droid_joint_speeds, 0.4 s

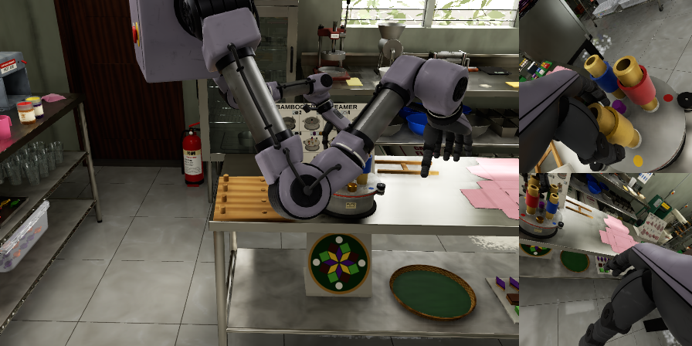R joints 11 30 122 48 -92 -12, 481 -310 413, 0 0 -100, 82 57 0, 96, tips 15 -12 123, 26 105 124, 5 106 125, -16 106 122, -40 102 103. L joints 26 12 67 42 -73 -58, 576 289 204, 0 0 -100, -64 77 0, 62, tips 15 -8 124, 24 -85 125, 5 -85 125, -11 -41 63, -27 -38 57. Torso joints 706. Base. Camera -158 -1032 806, 29 86 -43, 95 -32 0

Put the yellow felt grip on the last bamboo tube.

[0.00, 0.00, 0.00, 0.00, 0.00, 0.00, 0.00, 0.000, 0.000, 0.000, 0.000, 0.000, 0.000, 0.000, 0.000, 0.000, 0.000, 0.000, 0.000, 0.000, 0.000, 0.000, -0.01, 0.01, 0.11, -0.01, -0.08, 0.07, 0.35, 0.000, 0.000, 0.000, 0.000, 0.000, 0.000, 0.000, 0.000, 0.000, 0.000, 0.001, 0.003, 0.000, 0.001, 0.003, 0.000, 0.000, 0.000, 0.000]
